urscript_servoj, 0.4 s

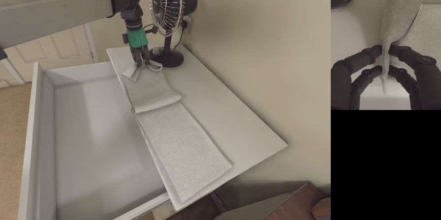R joints 56 200 249 -6 -82 123, 575 -810 234, 0 -18 -98, -100 -3 1, 3, tips 19 -10 147, 18 9 147, -18 7 147, -18 -12 147. Torso joints 837. Camera 13 -608 602, 55 -37 -75, -43 -89 12
servoj([0.9688, 0.200, 0.249, -0.1063, -1.4250, 2.1530])
rq_move(249)
set_thumb([0.019, -0.010, 0.147])
set_index([0.018, 0.009, 0.147])
set_middle([-0.018, 0.007, 0.147])
set_ring([-0.018, -0.012, 0.147])
set_torso([0.837])

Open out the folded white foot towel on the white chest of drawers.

servoj([0.8831, 0.220, 0.267, -0.1601, -1.3753, 2.2415])
rq_move(255)
set_thumb([0.019, -0.001, 0.143])
set_index([0.018, -0.007, 0.139])
set_middle([-0.018, -0.008, 0.141])
set_ring([-0.018, 0.003, 0.140])
